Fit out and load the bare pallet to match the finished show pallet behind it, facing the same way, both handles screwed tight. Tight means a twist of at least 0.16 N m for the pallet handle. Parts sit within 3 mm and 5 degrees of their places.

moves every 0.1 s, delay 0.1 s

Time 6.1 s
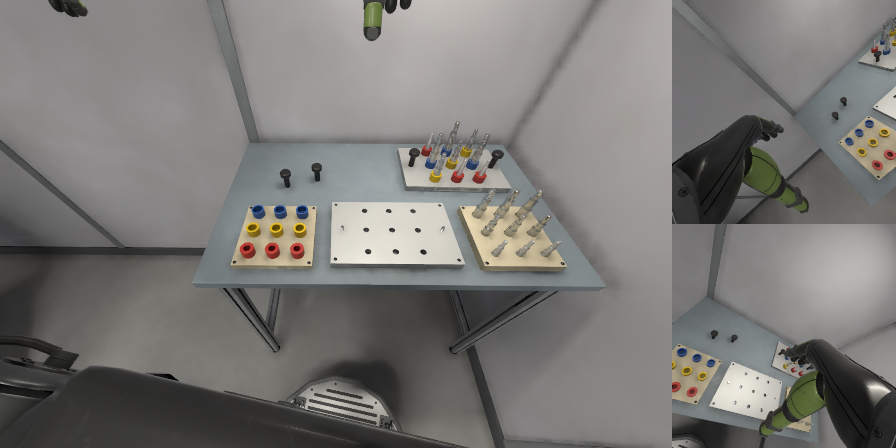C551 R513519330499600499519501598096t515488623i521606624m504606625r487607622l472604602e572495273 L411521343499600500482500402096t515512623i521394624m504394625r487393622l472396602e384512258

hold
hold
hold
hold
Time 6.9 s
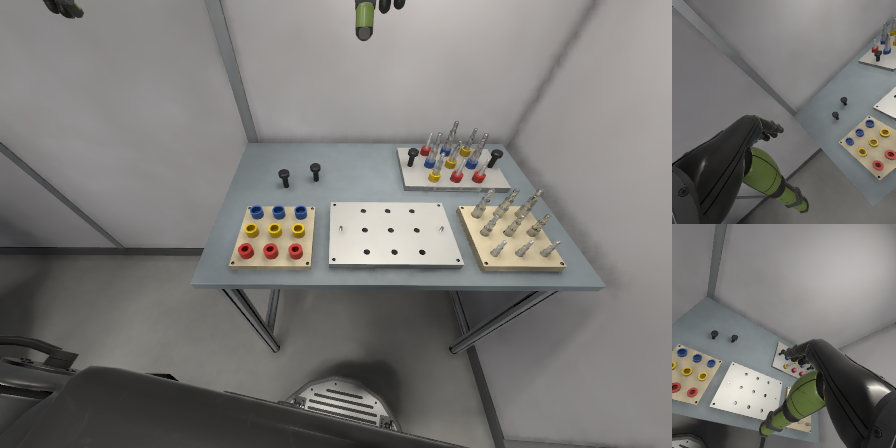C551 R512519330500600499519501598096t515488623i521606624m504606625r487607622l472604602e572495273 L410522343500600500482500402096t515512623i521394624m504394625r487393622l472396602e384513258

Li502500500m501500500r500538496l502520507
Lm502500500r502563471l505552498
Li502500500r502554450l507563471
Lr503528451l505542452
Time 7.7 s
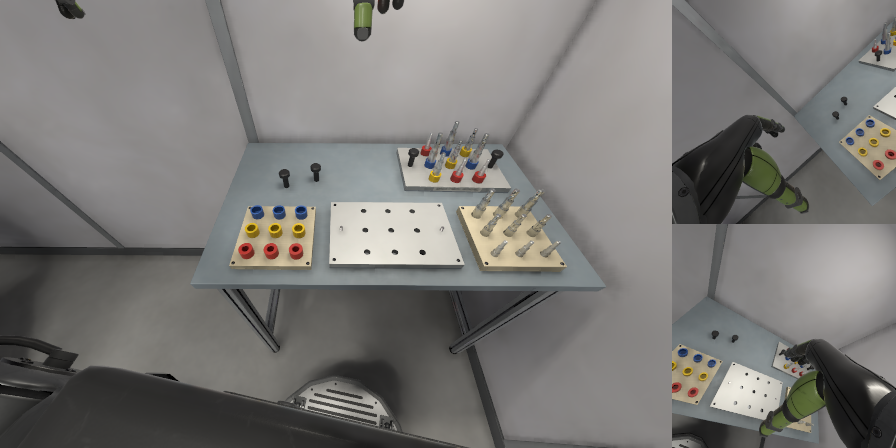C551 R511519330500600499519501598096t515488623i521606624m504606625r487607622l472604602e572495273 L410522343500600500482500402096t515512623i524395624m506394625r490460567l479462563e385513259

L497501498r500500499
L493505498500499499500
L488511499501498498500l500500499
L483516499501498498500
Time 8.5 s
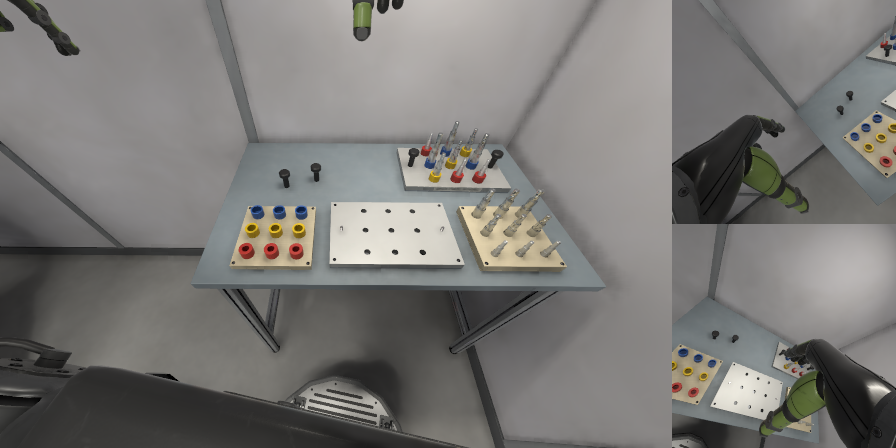C551 R511519330500600499519501598096t515488623i521606624m504606625r487607622l472604602e573495273 L398537344506600502486502401096t515512623i524395624m506394625r490460566l478461560e377529257

L493543506501502497500
L501546510501504497500
L511548514501506497500
Re498499500 L521550517500506497500e501548519
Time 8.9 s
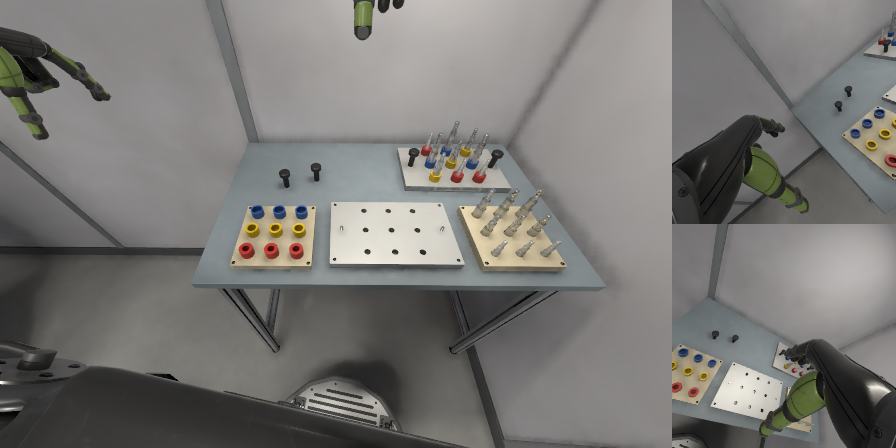C551 R512519330500600499519501598096t515488623i521606624m504606625r487607622l472604602e573495273 L398558349512599502480505402096t515512623i524395624m506394625r490460566l478461560e373550262

L531553520498505497500e506547523
L542557523496504498500e513547531
L550559524495502499500
L557555522495502501500
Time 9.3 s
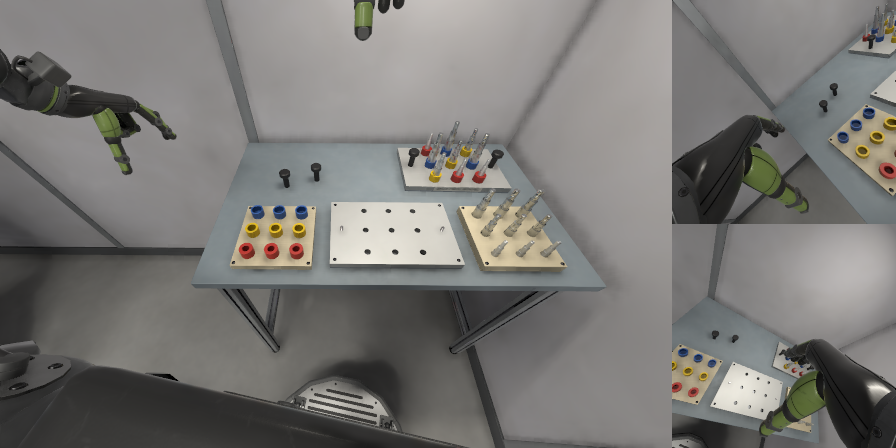C551 R512519330500600499519501598096t515488623i521606624m504606625r487607622l472604602e573495273 L415583359515599496474500403096t515512623i524395624m506394625r490460566l478461560e378570275

L563548518496503502500e525531534
L567539514498504503500e527524533
L568530510500505504500e529520532
L567522506502505504500e530515530
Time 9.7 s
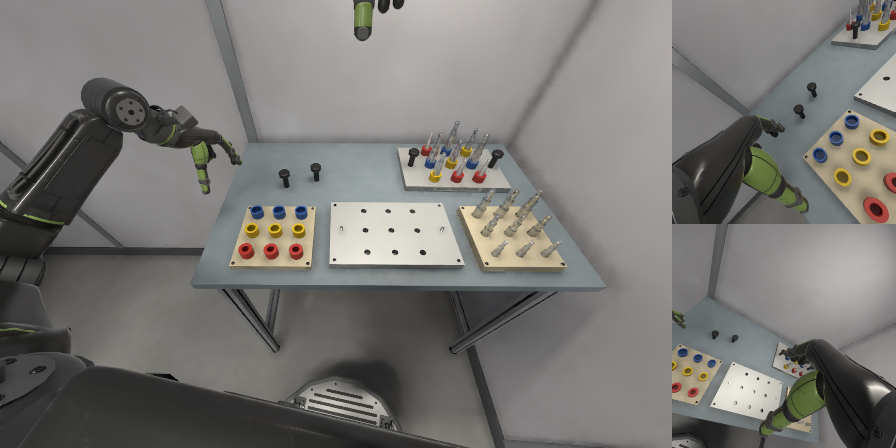C551 R511519330500600499519501598096t515488623i521606624m504606625r487607622l472604602e572495272 L443601366510599491468494405096t515512623i524395624m506394625r490460566l478461560e390582289

L564515503503506504500e529511527
L558510501504506504500e527507524
L551506499505505504500e525505521
L542503497505505503500e521503516
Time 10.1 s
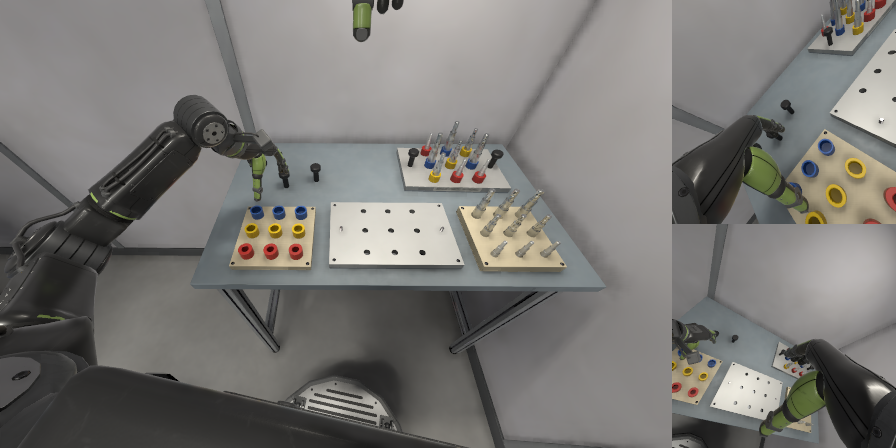C551 R511519330500600499519501598096t515488623i521606624m504606625r487607622l472604602e572495272 L467607367502600495461497408096t515512623i524395624m506394625r490460566l478461560e402585300

L533501496504504502500e516501512
L523500497503503501500e512500509
L513499498
hold
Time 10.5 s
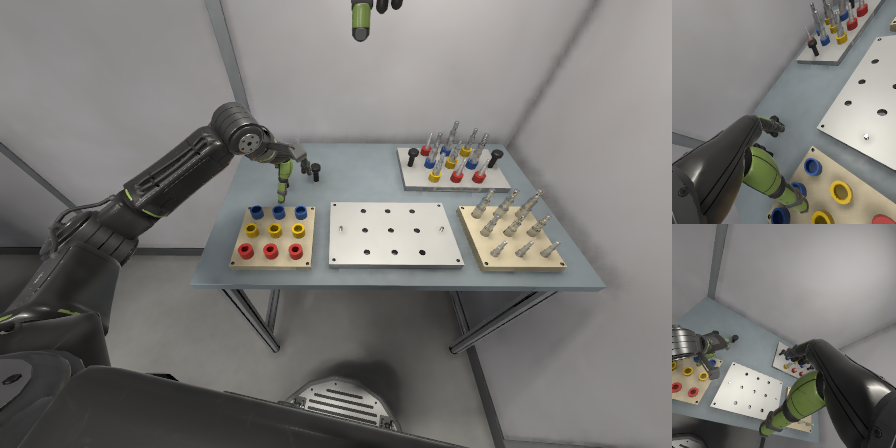C551 R511519330500600499519501598096t515488623i521606624m504606625r487607622l472604602e572495273 L478608366500600500457500410096t515512623i524395624m506394625r490460566l478461560e408585304

hold
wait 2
L501498498
hold
L501498498
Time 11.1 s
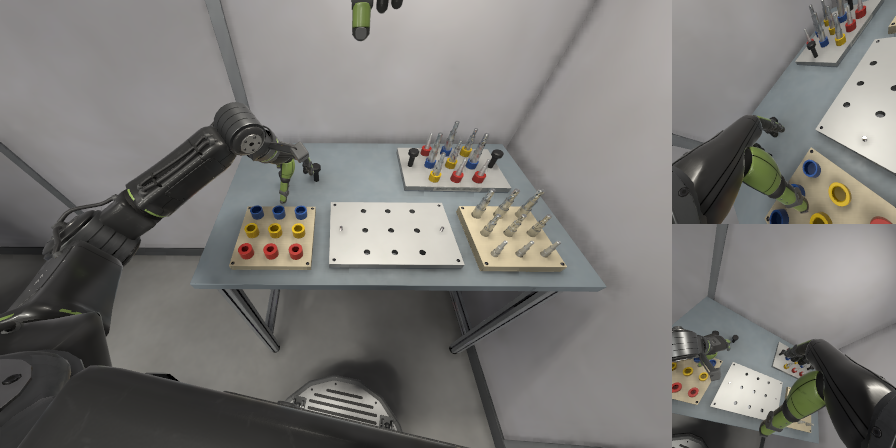C551 R511519330500600499519501598096t515488623i521606624m504606625r487607622l472604602e572495273 L478607366500600500457500410096t515512623i524395624m506394625r490460566l478461560e408585304

L501498498
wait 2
L500501499t500495501i500507501m500506500
L500504499501501500500t500488501i500515501m500512500
L500513499501502500500t500488501i500514501m500512500
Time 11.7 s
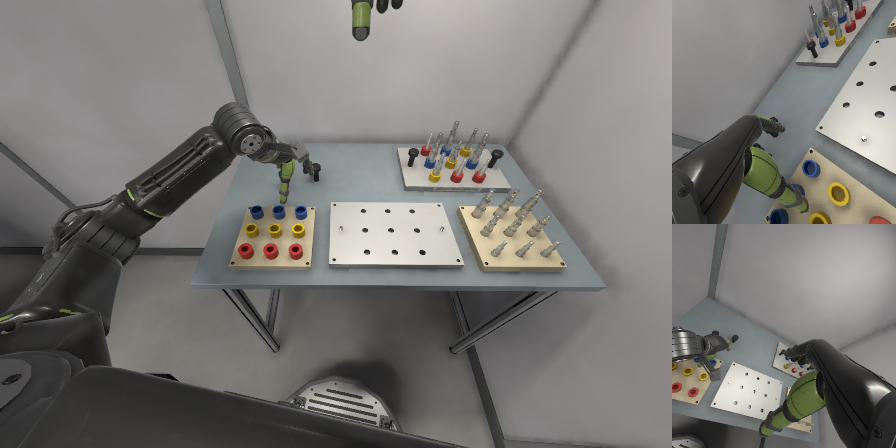C551 R511519330500600499519501598096t515488623i521606624m504606625r487607622l472604602e572495273 L478608366500600500456500410096t515509624i524399625m506397625r490460566l478461560e407586304

L501522499t500487500i500511500m500512500
L501529499500502500500t500488500i500511500m500512500
L501531499501503500500t500488500i500509500m500512500
L500526499t500494500i500501500m500502500
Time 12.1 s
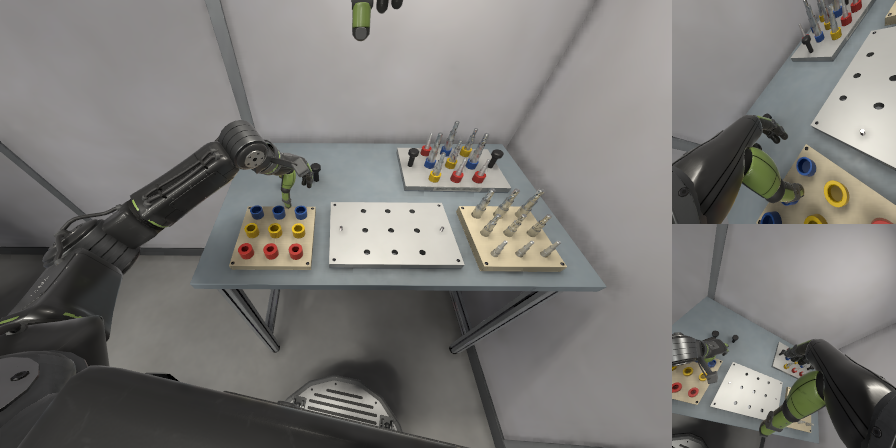C551 R511519330500600499519501598096t515488623i521606624m504606625r487607622l472604602e572495273 L478619366500600500453500412064t515493624i524416626m506413625r490460566l478461560e406591300

L500518499500501500500t501484499i499506500m500507499r500499498l501499498
L500509499t500496500i500503500m500503500r500499500l501500499
L501503498t501484498i499511499m500510498r500499498l500500498
Lt499505500i500499499m501500500r500500501l500500501
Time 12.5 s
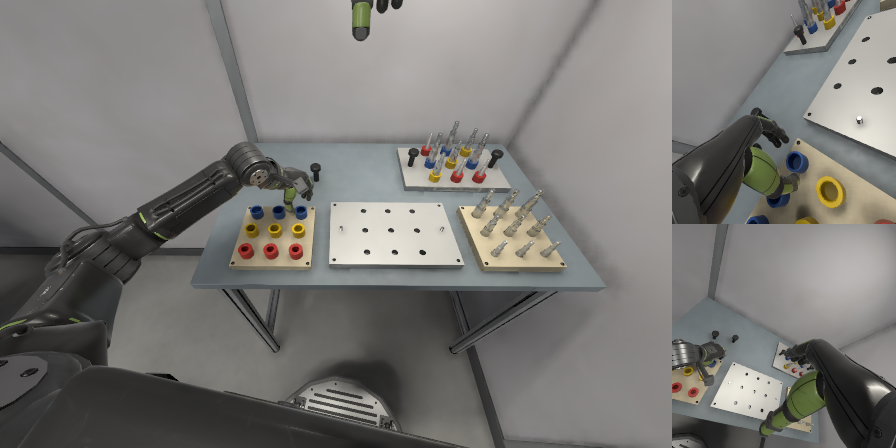C551 R511519330500600499519501598096t515488623i521606624m504606625r487607622l472604602e572495273 L478626366500600500452500412046t516482624i523421626m506420625r490459565l479461559e406593299

Li500497500l500500501
hold
hold
L501504499t500495500i500505500m500504500
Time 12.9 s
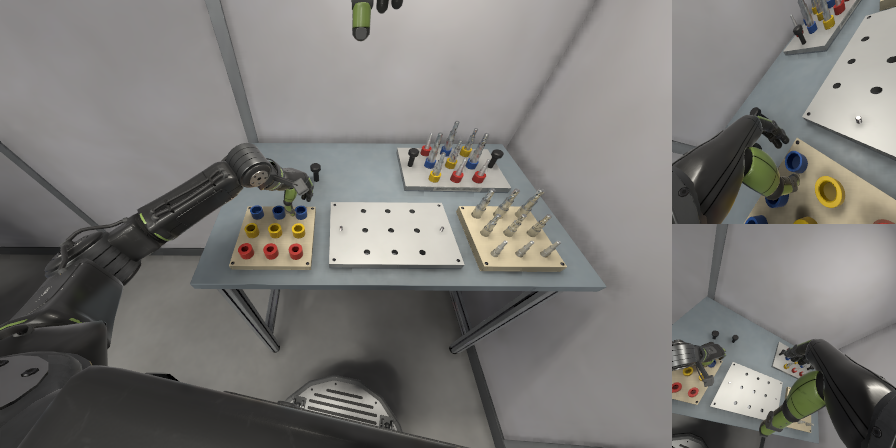C551 R511519330500600499519501598096t515488623i521606624m504606625r487607622l472604602e572495273 L478626366500600501452501412051t515485624i523420625m507420625r490460566l479461560e406593299

L501509499i500505500
L501511499i500505500m500504501
L501510499t500496500i500505500m500504500
L501507499i500505500m500505500
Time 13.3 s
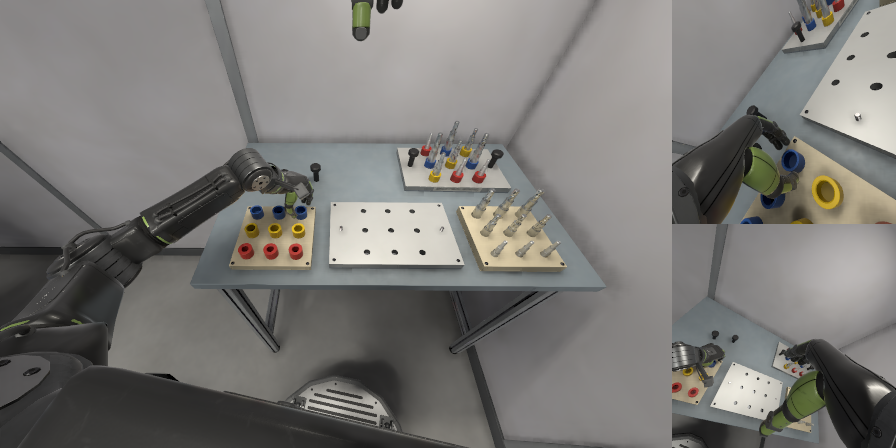C551 R511519330500600499519501598096t515488623i521606624m504606625r487607622l472604602e572495273 L478630366500600500452500412041t515481624i523425625m507424625r490460566l479461560e406594298

Lt500497500i500505500m500505500
Lt500497500i500505500m500505500
L501499499t500497500i500505500m500505500
Lt500497500i500505500m500505500
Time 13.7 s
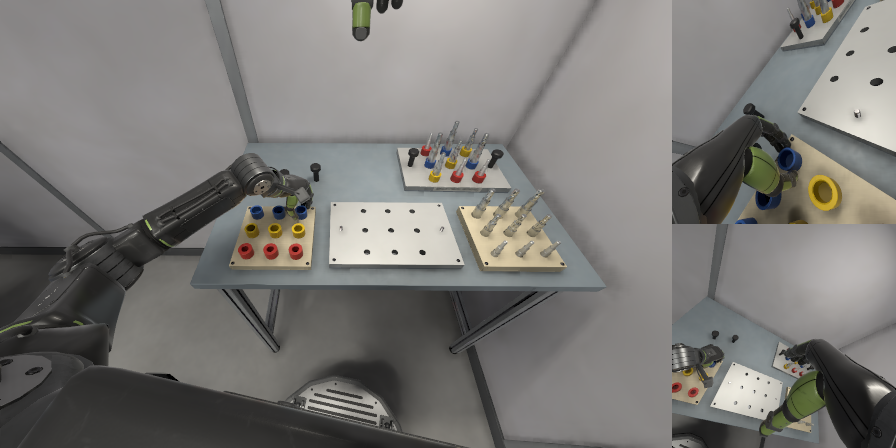C551 R511519330500600499519501598096t515488623i521606624m504606625r487607622l472604602e572495273 L478631366500600501452501412032t515477624i523431626m507430625r490460566l479461560e407595298

Lt500501500i500501500m500505500
L500496499t501500500i500502500m499500500
L500492499t501494499i500504499m499502499r500500499l500500499
L501484499t501487497i499506498m500503498r500500497l500500497
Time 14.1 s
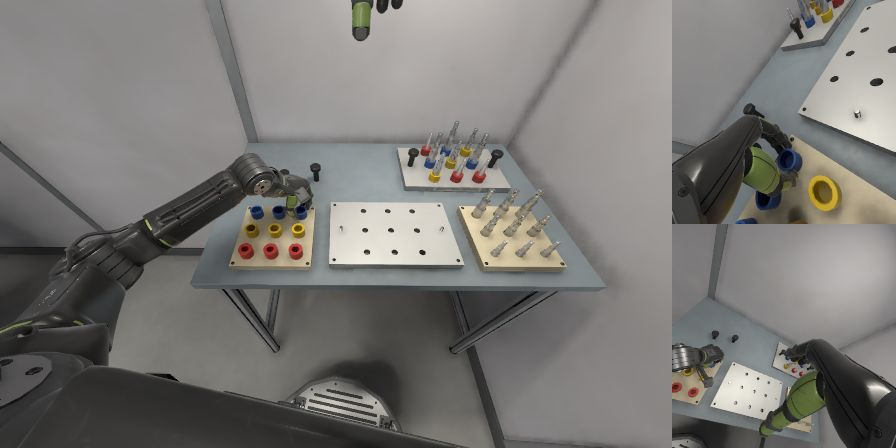C551 R511519330500600499519501598096t515488623i521606624m504606625r487607622l472604602e572495273 L478631366500600501452501412031t515479624i524433626m506433625r490460566l479461560e406594298

L504478498t500488498l501500497
L511480497501501501500i499506499m500504499r500500497
L521486495m500505499r500500497l501499498
L534493493500502500500l500500498
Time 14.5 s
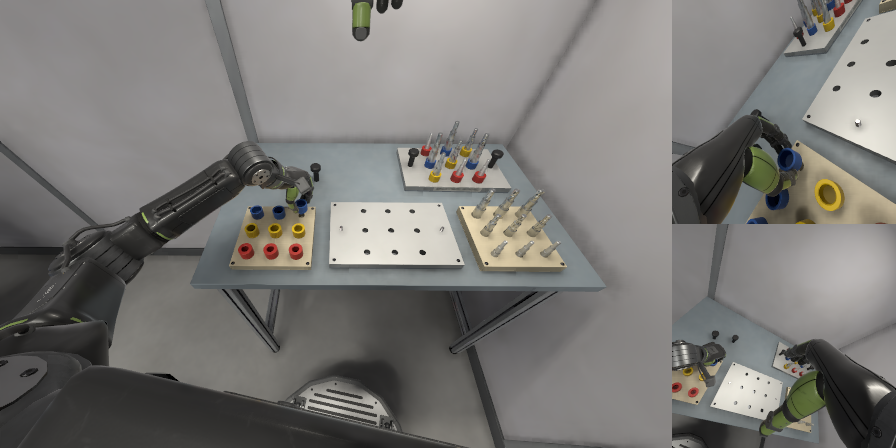C551 R511519330500600499519501598096t515488623i521606624m504606625r487607622l472604602e572495273 L481623366500600501452501413028t515476624i524433626m506433625r490460563l479461557e410593301

L544497491500503500500t501489498i499507498r500500497l500500498e529504516
L550499490500503500500r500500497l500500498e534504516
L551499490500503500500l500499498e537504515
L552499489500504500500t502488497r499499497l500499498
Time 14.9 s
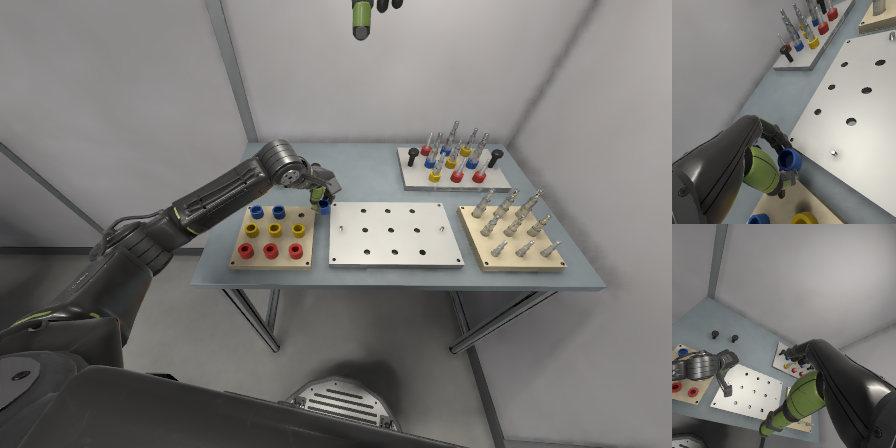C551 R511519330500600499519501598096t515488623i521606624m504606625r487607622l472604602e572495272 L503623362500600501448501415028t515477624i524434626m507434625r491460559l479460554e423595308

L552499489500505500500
L552499489500505500500t502487497l500499498
L551499489501505500500m499505498r500499499
L551499489501505500500t501487497i499507498l500499499
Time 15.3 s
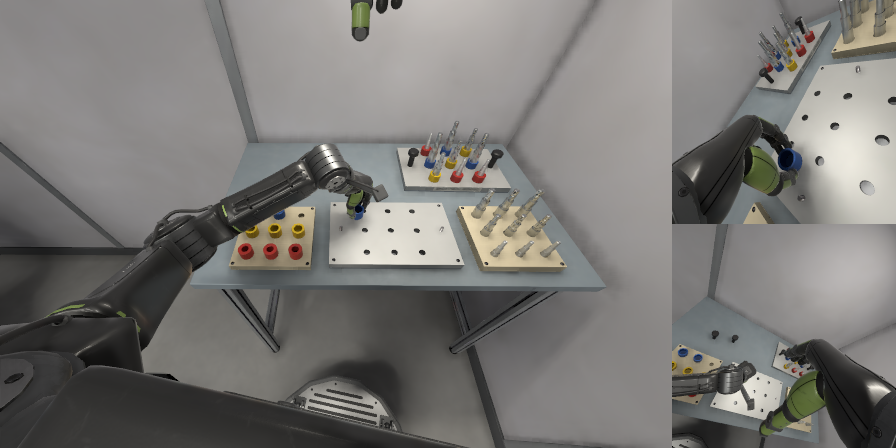C551 R511519330500600499519501598096t515488623i521606624m504606625r487607622l472604602e571495272 L525623357499600501441500419028t515476624i524433626m506434625r490459557l478459551e441596312

L551499490500504499500m500506498r500499499
L551498490500504499500t501486497i499508498r500499499
L549499490500503500500
L543499490501502500500
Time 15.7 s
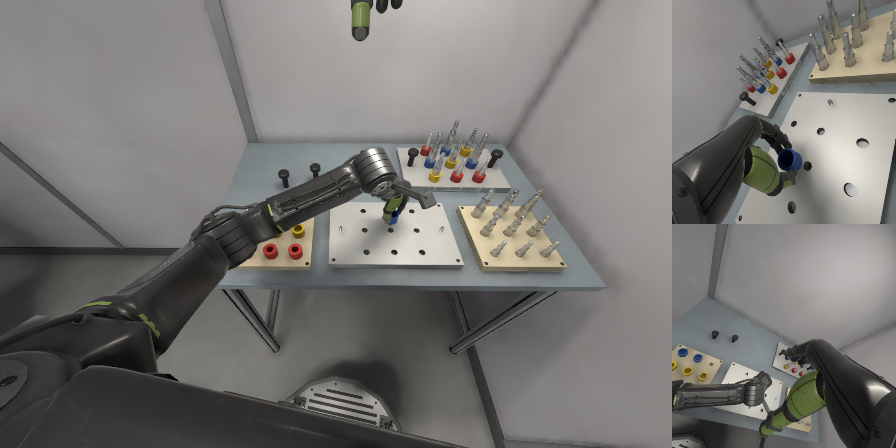C551 R511519330500600499519501598096t515488623i521606624m504606625r487607622l472604602e571495272 L544623354500600501437500422027t515476624i524434625m506434625r490458556l478458551e460594312

L534501492e529493498
L520504495500501499500
L509506497
L502506499
